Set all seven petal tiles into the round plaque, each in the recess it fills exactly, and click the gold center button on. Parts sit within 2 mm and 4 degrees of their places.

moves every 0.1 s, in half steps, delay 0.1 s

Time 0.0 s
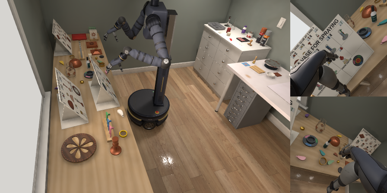C541 R431710698500600500400500492096t515488623i521606624m504606625r487607622l472604602e480716754 L452731598500600500600500508096t515512623i521394624m504394625r487393622l472396602e554696584

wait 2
Ri501500500r500489501l500498501
Ri502500500m501500500r500458494l502476507
Ri502500500m502500500r502437467l506446496
Rr503451448l507440468
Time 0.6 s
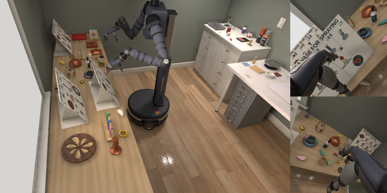C541 R431710698500600500400500492096t515488623i523605624m505606625r487575619l473588608e480716754 L452731598500600500600500508096t515512623i521394624m504394625r487393622l472396602e554696584

Rr502479458l505463455
Rl501490466
hold
Rt500501500i500498501m500499500r500501495l500501494
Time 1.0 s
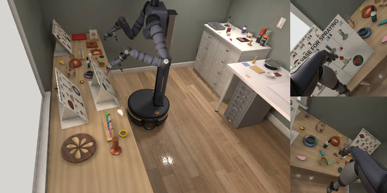C541 R431710698500600500400500492096t515488623i523606624m506606625r490539571l478538564e480716754 L452731598500600500600500508096t515512623i521394624m504394625r487393622l472396602e554696584

R498504498t500509501i500488501m500491500
R491512498500502500500t500512501i500486501m500488500
R481526496500504500500t500515501i501489500m500488500
R468540494500506500500t500513500i501490499m500488500
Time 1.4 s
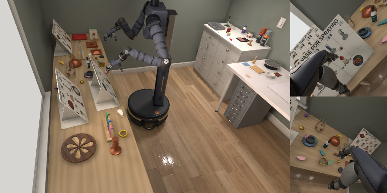C541 R430712697500600500400500493081t515498624i523592626m506596625r490540566l478539560e480716754 L452731598500600500600500508096t515512623i521394624m504394625r487393622l472396602e554696584

R458554492500508500500t500513500i500489500m500488500
R449562490500510500500t500514500i500488500m501488500
R447566489500510500500t500505500i500495500m501489500
R447568489498510502500t500503500i500495500m500495500
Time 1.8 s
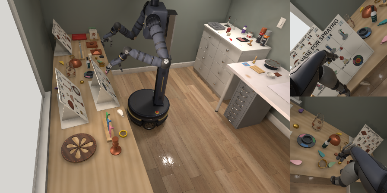C541 R420724695501600501400501500050t515515624i524579625m506581625r490540566l478539560e481717754 L452731598500600500600500508096t515512623i521394624m504394625r487393622l472396602e554696584

R449568488498512502500t500502500m500496500
R450568486498512502500t500503500
R448566484500510502500t500508499i500496499m500494499r500500499l501501499
R447566482500510502500t500501500i500499500m500499500r500499500l501500500e483490479
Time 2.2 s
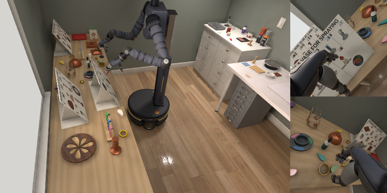C541 R409740692500600500400500508043t515517624i524576625m507575625r490540566l478539560e482717751 L452731598500600500600500508096t515512623i521394624m504394625r487393622l472396602e554696584

R452566483498510500500m500501500r500499500
R456562487498510500500r500500501e475484487
R463552491500508502500t500499500r500501500e470480494
R469540496500506502500e473482495
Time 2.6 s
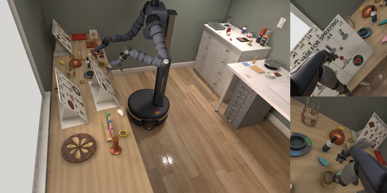C541 R399754689501600501401501515042t515518624i524575625m507575625r490540566l479539560e477714746 L452731598500600500600500508096t515512623i521394624m504394625r487393622l472396602e554696584

R477528497498506502500e479484496
R485514497
R491506498e490492500
hold
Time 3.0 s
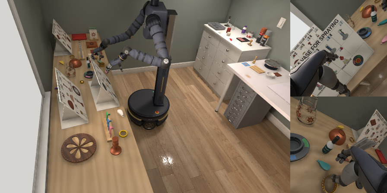C541 R394759688500600500402500518042t515518624i524575625m507575625r490540566l479539560e472711745 L452731598500600500600500508096t515512623i521394624m504394625r487393622l472396602e554696584

hold
hold
R500506500
R498512498500498500500
R493524493500496498500e488492500
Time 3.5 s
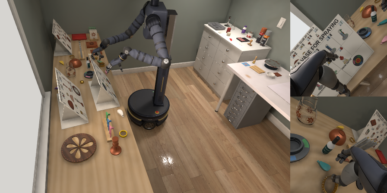C541 R394760688500600500402500518042t515518624i524575625m507575625r490540566l479539560e471710745 L452731598500600500600500508096t515512623i521394624m504394625r487393622l472396602e554696584

R490534490500494498500e480486500
R488538492500492500500e480484500
R491538494500492500500e482484500
R493540497e483484497
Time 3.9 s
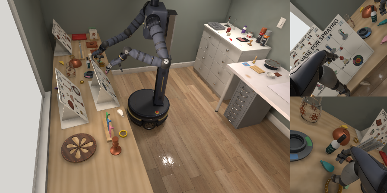C541 R392767686501600500401500514042t515518624i524575625m507575625r490540566l479539560e468708745 L452731598500600500600500508096t515512623i521394624m504394625r487393622l472396602e554696584

R496540499498498500500e487488495
R498534498
R500526498e494494493
R502516500
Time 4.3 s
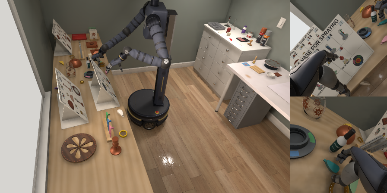C541 R391775686500600500401500511042t515518624i524575625m507575625r490540566l479539560e465705743 L452731598500600500600500508096t515512623i521394624m504394625r487393622l472396602e554696584

R500508502e494494501
hold
hold
hold
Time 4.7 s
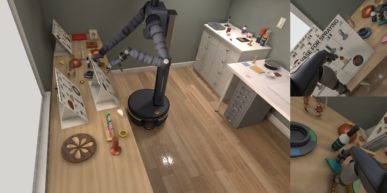C541 R391777686500600500401500511042t515518624i524575625m507575625r490540566l479539560e464704743 L452731598500600500600500508096t515512623i521394624m504394625r487393622l472396602e554696584

R500502498
R499502496e493492495
R499500496
hold
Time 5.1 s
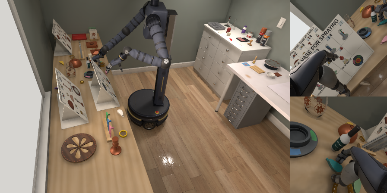C541 R391778685500600500401500511042t515518624i524575625m507575625r490540566l479539560e464703743 L452731598500600500600500508096t515512623i521394624m504394625r487393622l472396602e554696584

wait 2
Rt500505500i500495500m500495500
hold
Rt500505500i500495500m500495500
Rt500504500i500495500m500495500
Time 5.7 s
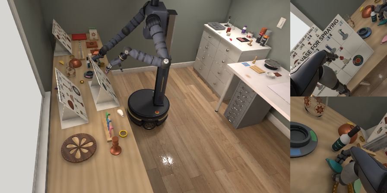C541 R391778685500600500401500511033t515522624i524570625m507571625r490540566l479539560e463703742 L452731598500600500600500508096t515512623i521394624m504394625r487393622l472396602e554696584

Rt500504500i500495500m500495500
Rt500504500i500495500m500495500
Rt500504500i500494500m500495500
Rt500503499i500498499m500499499
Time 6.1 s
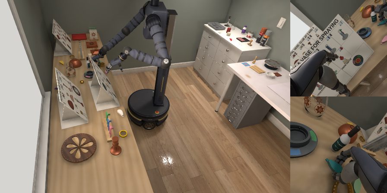C541 R391778685500600500401500511025t515525625i524566626m507566626r490540566l479539560e463703742 L452731598500600500600500508096t515512623i521394624m504394625r487393622l472396602e554696584

Rt501510497i499496498m500497498r500500498l500501498
Rt501517495i499494497m499494497r500500497l500500497
Rt502517495i499492498m499493497r500500497l501500497
Rm499492497r500500497l501500497
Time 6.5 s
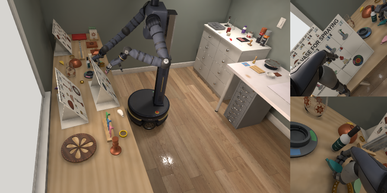C541 R391778685500600500401500511023t515527624i524565625m506565625r490540564l479539557e463703742 L452731598500600500600500508096t515512623i521394624m504394625r487393622l472396602e554696584

Rr500500497
Rt501515496r500500497l500500498
Ri498491497r500500497l500500498
R500496500
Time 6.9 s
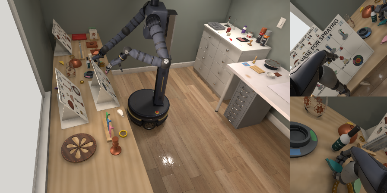C541 R391778685500600500401500511023t515527624i524565625m506565625r490540560l479539554e463703742 L452731598500600500600500508096t515512623i521394624m504394625r487393622l472396602e554696584

R500490498r500501497l500501498
R500480500e484490513
R498468500
R500452502i499492498r499501499l500501499
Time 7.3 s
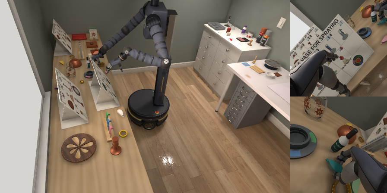C541 R390775685500600500401500511022t515527624i523565625m506565625r490541557l479540552e462702744 L452731598500600500600500508096t515512623i521394624m504394625r487393622l472396602e554696584

R505438505e487490535
R513430516
R521428530i499491498r500501499l500501499
R525436542500508500500
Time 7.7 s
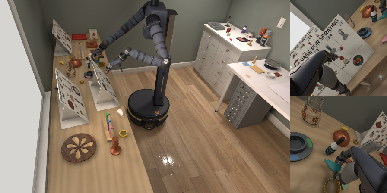C541 R392761687500600500401500511022t515527624i523565625m506564625r490542557l478541551e459700752 L452731598500600500600500508096t515512623i521394624m504394625r487393622l472396602e554696584

R530452549500520500500
R536468556502526498500e509506545
R542476565502526498500
R545478570500524500500
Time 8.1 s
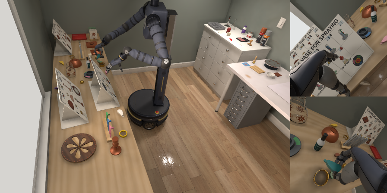C541 R398752697500600500403500523022t515527624i523565626m506564625r490542556l478542551e461701764 L452731598500600500600500508096t515512623i521394624m504394625r487393622l472396602e554696584

R547480572500524500500
R549480572502524498500
R551480569502524498500e525502552
R549480570502522500500
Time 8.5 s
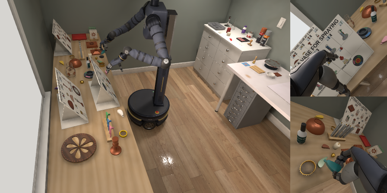C541 R410746714500600500409500542022t515527624i523565626m506564625r490542556l478542551e466704776 L452731598500600500600500508096t515512623i521394624m504394625r487393622l472396602e554696584

R547482572502522500500
R548480574500524498500
R550476573500524498500
R548474574502524500500t501516496i499491497m500494498r500501500e529490553
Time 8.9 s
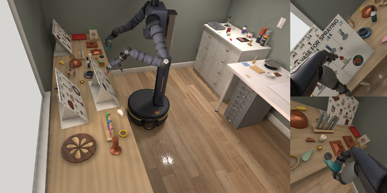C541 R421741730500600500418500557022t515527624i523565626m506564625r490542556l478542551e473704788 L452731598500600500600500508096t515512623i521394624m504394625r487393622l472396602e554696584

R545474570502522500500
R542478567500522498500e521476553
R542480563500520498500e493440565
R536482554502518500500e478424564
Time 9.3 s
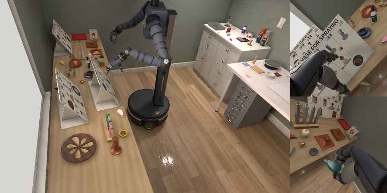C541 R431736745500600500428500570022t515527624i523565625m506565625r490543556l478542551e479700800 L452731598500600500600500508096t515512623i521394624m504394625r487393622l472396602e554696584

R528486545502516500500e487440546
R521492530500512498500e498464529
R512496518500506498500
R506498511
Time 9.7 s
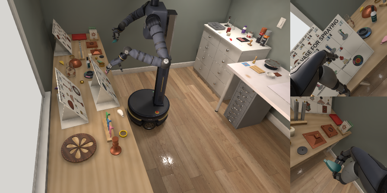C541 R436733753500600500436500577022t514527624i523565625m506565625r490543556l478542551e477688810 L452731598500600500600500508096t515512623i521394624m504394625r487393622l472396602e554696584

R503500504500502498500
hold
hold
R485510489500496500500t501515496i499492498
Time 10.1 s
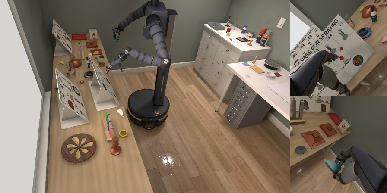C541 R437733754501600500437500577022t514527624i523565625m506565625r490543556l478542551e477687811 L452731598500600500600500508096t515512623i521394624m504394625r487393622l472396602e554696584

R469522478500494502500t501513497i499493498m501495499e479506480
R451530461500490502500t501512497m501496499
R435536450500486500500t501511497
R431538445500486500500t501510497i499494498
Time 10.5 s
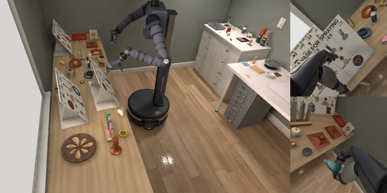C541 R429738748500600500432500573023t514527624i523565625m507565625r490543556l478542551e473689807 L452731598500600500600500508096t515512623i521394624m504394625r487393622l472396602e554696584

R433538444500486500500t501510498
R433540444500486502500m499496499
R431542445500486502500t501509498e466508444
R431540445500486500500
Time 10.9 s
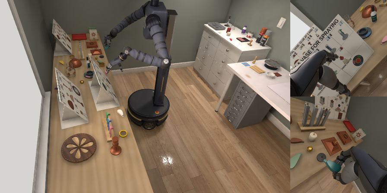C541 R415746737500600501426500567023t514527624i523565625m507565625r490543556l478542551e466693794 L452731598500600500600500508096t515512623i521394624m504394625r487393622l472396602e554696584

R434534446498486502500i500495499
R453526459498488502500m500497499
R472516475
R488508490
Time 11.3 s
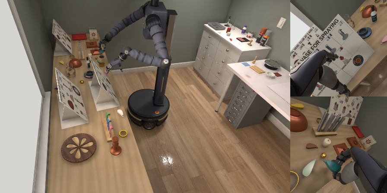C541 R402754726500600501419500559023t514527624i524565625m506565625r490543556l478542551e460694782 L452731598500600500600500508096t515512623i521394624m504394625r487393622l472396602e554696584

hold
hold
R500498500500498500500
hold
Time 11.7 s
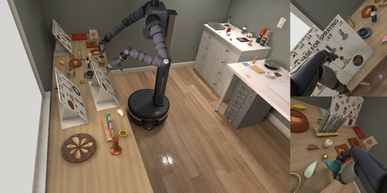C541 R401755725500600500419500558023t514527624i524565625m506565625r490543556l478542551e459694781 L452731598500600500600500508096t515512623i521394624m504394625r487393622l472396602e554696584

hold
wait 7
Rt502509498i499494498m500496498
hold
hold
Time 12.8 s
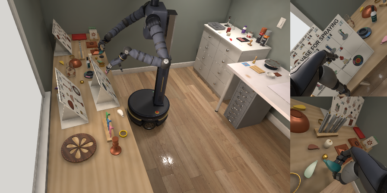C541 R401755725500600501418500558023t515527624i524565625m506565625r490543556l478542551e459694781 L452731598500600500600500508096t515512623i521394624m504394625r487393622l472396602e554696584

hold
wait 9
R507498507
R515494513
R529484523500502500500
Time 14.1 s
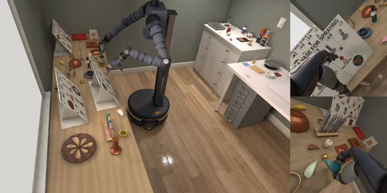C541 R401755725500600501418500558023t515527624i524565625m506565625r490543556l478542551e460694781 L452731598500600500600500508096t515512623i521394624m504394625r487393622l472396602e554696584

R541476532e515490544
R552474542500502500500
R557474548
R561472549500502500500
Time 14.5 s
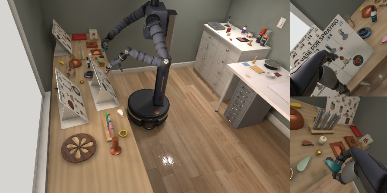C541 R410750732500600501419499559023t515527624i524565625m506565625r490543556l478542551e463693791 L452731598500600500600500508096t515512623i521394624m504394625r487393622l472396602e554696584

R563468550e531480559
R563470548500502498500
R560472545
R552476542500502498500
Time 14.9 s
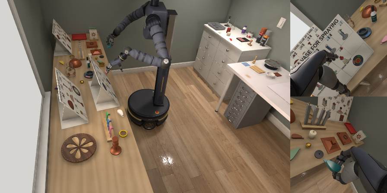C541 R423743743499600500420499560023t515527624i524565625m506565625r490543556l478542551e471689804 L452731598500600500600500508096t515512623i521394624m504394625r487393622l472396602e554696584

R541480541
R528484529
R518488517
R508494509
